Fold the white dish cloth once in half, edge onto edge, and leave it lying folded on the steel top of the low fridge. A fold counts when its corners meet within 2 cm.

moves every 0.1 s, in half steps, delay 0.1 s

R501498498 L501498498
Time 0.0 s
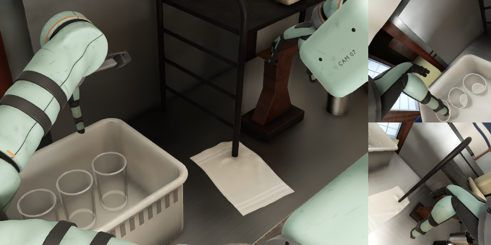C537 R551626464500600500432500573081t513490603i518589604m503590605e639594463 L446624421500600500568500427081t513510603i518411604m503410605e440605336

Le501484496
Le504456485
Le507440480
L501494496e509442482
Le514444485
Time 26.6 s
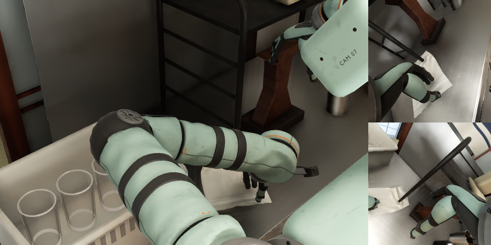C537 R551626464500600500432500573081t513490603i518589604m503590605e639594464 L534684437500600500523500403028t513481605i518440605m503440605e475613387

L500510497
L500504497
L500502497
L500502497
L500504497
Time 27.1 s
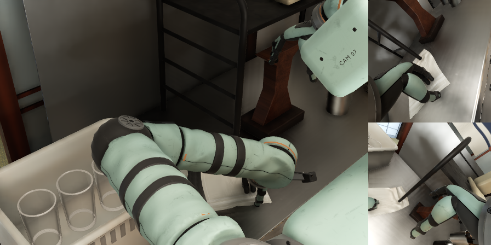C537 R551626464500600500432500573081t513490603i518589604m503590605e639594464 L534688437500600500523500403028t513481605i518441605m503440605e475615387

L501504496
hold
L500504497i499500500
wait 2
Lt500495500i500504500m500504500
L499502502
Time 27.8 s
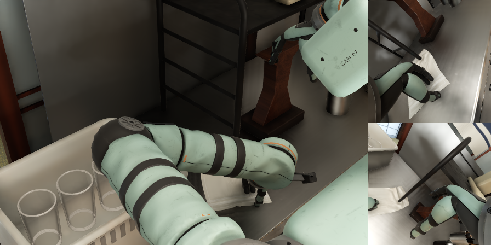C537 R551626464500600500432500573081t513490603i518589604m503590605e639594464 L534688437500600500523500403027t512481605i517441605m503441605e475615387

L498502503i500504500m500504500
L498504503t500494500i500504500m500504500
L498502503i500504500m500504500
L498502503t500494499i500504500m500504500
L499502504t500493499i500505500m500505500
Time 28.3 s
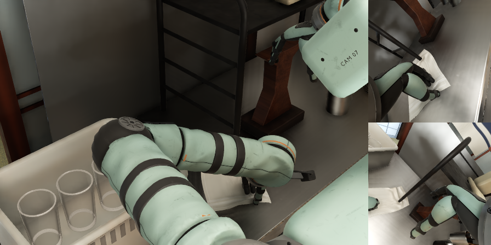C537 R551626464500600500432500573081t513490603i518589604m503590605e639594464 L534688439500600500523500403018t512477605i517447605m504447605e475616387

L499502504t500493499i500505500
L498502503i500504500m500504500
L498502503t501495500i500504500m500504500
L499502502t500496500i500504500m500504500
Lt500495500i500504500m500504500
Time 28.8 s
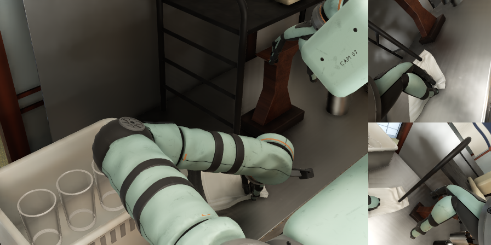C537 R551626464500600500432500573081t513490603i518589604m503590605e639594464 L533688440500600500523500403005t512472605i517454605m504454605e476616387

Lt500494500i500505500m500504500
L498504499t500493499i500505499m500505500
Lt501492500i500506499m500505500
L500504497t501491499i500506498m500506500
Lt501490499
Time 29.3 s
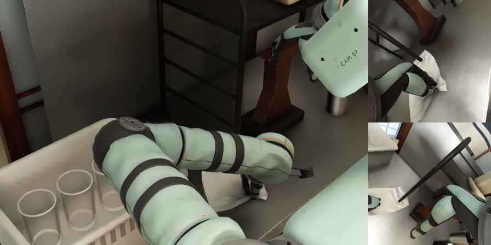C537 R551626464500600500432500573081t513490603i518589604m503590605e639594464 L533688440500600500523500403000t512469606i518458605m503458606e476616387

L500504497t501491497i500502499m500503498
Lt501486496i499505498m500504498
Lt501483495i499507497m501506497
hold
L498494499
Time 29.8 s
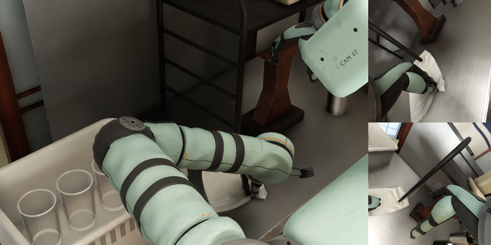C537 R551626464500600500432500573081t513490603i518589604m503590605e639594464 L533688440500600500523500403000t512467606i518458605m504458606e476616387

L498490499500498500500
L495482506498494499500
L488468516497492498500
L477462523498490496500
L471464528498490493500
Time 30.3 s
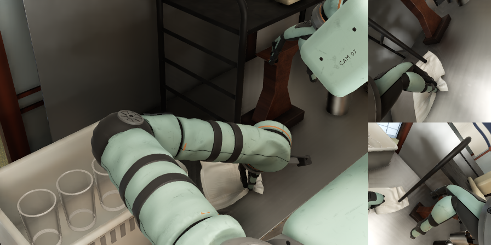C537 R551626464500600500432500573081t513490603i518589604m503590605e639594464 L531682444502600499529498404000t512467606i518458605m504459606e475612387

L466470532497488490500
L463478535497488490500
L465484536499488492500
L469490534500486490500
L473494529502488491500
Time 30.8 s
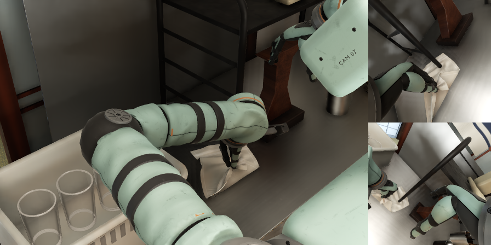C537 R551626464500600500432500573081t513490603i518589604m503590605e639594464 L521677454512599497540492409000t512467606i518458605m504459606e472611385

L476494525502490491500
L483496515502492494500
L494498505
hold
hold
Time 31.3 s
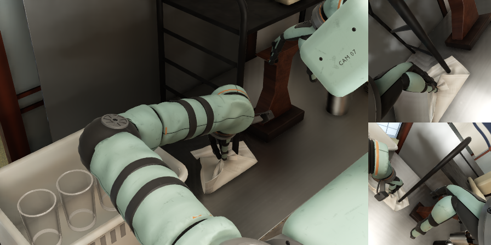C537 R551626464500600500432500573081t513490603i518589604m503590605e639594464 L518677459516599498544491411000t512467606i518458605m504459606e472613385

hold
hold
hold
L495500506501498498500
L489502517504494495500
L483506525505492494500
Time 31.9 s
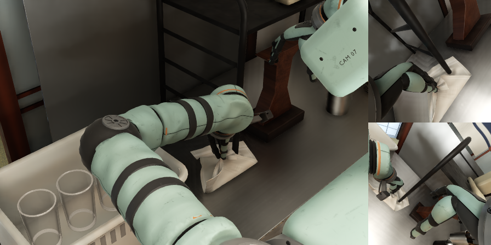C537 R551626464500600500432500573081t513490603i518589604m503590605e639594464 L517677460517599499545492411000t512467606i518458605m504459606e472613385

L481508531506490492500
L483508535508490493500
L486510535509488494500
L492514534512488494500
L496516532514488495500
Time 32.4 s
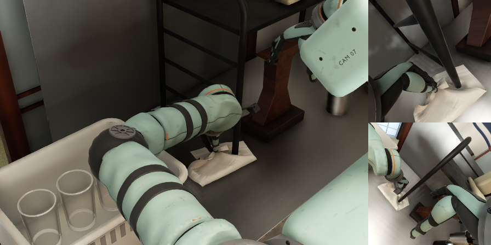C537 R551626464500600500432500573081t513490603i518589604m503590605e639594464 L513681472524597509555494416000t512467606i518458605m504459606e475620387

L503516525512488497500
L509512522510488497500
L509510514507490498500
L510506507506494499500
hold
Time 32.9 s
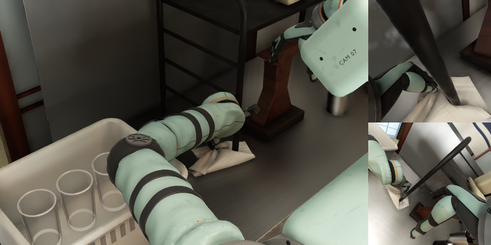C537 R551626464500600500432500573081t513490603i518589604m503590605e639594464 L515685478525595519562499422000t512467606i518458605m504459606e480625389

hold
hold
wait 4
Rm500499500
Ri498500500m500487500
Ri497500500m500460488
